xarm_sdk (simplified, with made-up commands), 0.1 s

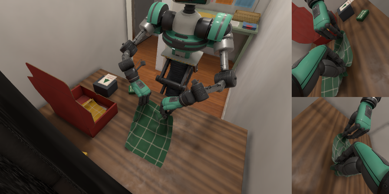R 553 1 113, 1 3 -100, 18 98 3, 0, tips 14 35 126, 22 50 125, 4 50 127, -13 47 121, -27 49 110. L 561 142 114, 2 -3 -100, -22 98 -3, 0, tips 15 -38 126, 21 -50 126, 4 -50 125, -13 -47 122, -28 -49 109. Base. Camera 1037 272 694, -63 -34 -70, -51 86 4
right.set_servo_cartesian([553.1, 0.9, 113.4, 178.1, 0.5, 169.3])
right.set_gripper_position(0)
right.move_thumb(14.4, 35.1, 125.6)
right.move_index(21.7, 49.7, 125.5)
right.move_middle(4.2, 49.6, 126.7)
right.move_ring(-12.7, 46.8, 121.2)
right.move_little(-27.1, 48.9, 109.6)
left.set_servo_cartesian([561.3, 142.1, 113.8, -178.0, 0.7, -167.5])
left.set_gripper_position(0)
left.move_thumb(15.2, -37.6, 125.6)
left.move_index(21.4, -50.4, 125.6)
left.move_middle(3.5, -49.8, 125.5)
left.move_ring(-12.6, -46.7, 121.9)
left.move_little(-27.6, -48.8, 109.3)
base.move(0.0, 0.0, 0.0)

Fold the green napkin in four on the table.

right.set_servo_cartesian([536.3, 1.5, 148.0, 176.7, 0.2, 165.3])
right.move_thumb(16.3, 51.2, 120.7)
right.move_index(20.5, 42.4, 123.0)
right.move_middle(4.6, 44.2, 124.1)
right.move_ring(-12.6, 46.6, 121.1)
right.move_little(-27.0, 48.9, 109.6)
left.set_servo_cartesian([541.0, 147.2, 149.4, -176.4, 0.6, -163.5])
left.set_gripper_position(4)
left.move_thumb(16.1, -52.4, 120.4)
left.move_index(20.3, -42.2, 122.5)
left.move_middle(4.3, -46.2, 123.3)
left.move_ring(-12.6, -46.6, 121.9)
left.move_little(-27.4, -48.4, 109.3)
base.move(-0.1, 0.0, 0.0)
